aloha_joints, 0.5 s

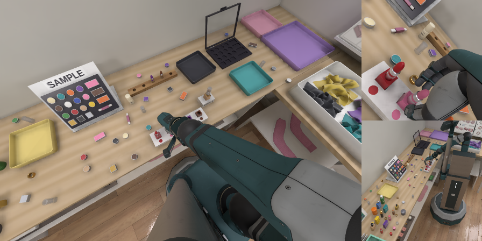R joints -91 -6 143 6 0, 37 389 69, 0 2 -100, -2 100 2, 35, tips 15 22 124, 21 71 125, 4 72 125. Torso joints 480. Base. Head 52 69. Camera -25 217 605, 23 28 -93, 78 -62 0
[-1.590, -0.112, 2.489, 0.099, 0.005, 0.36, 0.015, 0.022, 0.124, 0.021, 0.071, 0.125, 0.004, 0.072, 0.125, 0.480, 0.000, 0.000, 0.000, 0.900, 1.200]

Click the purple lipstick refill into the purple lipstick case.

[-1.582, -0.153, 2.415, 0.214, 0.002, 0.26, 0.015, 0.026, 0.124, 0.021, 0.069, 0.125, 0.004, 0.069, 0.125, 0.480, 0.000, 0.000, 0.000, 0.900, 1.200]
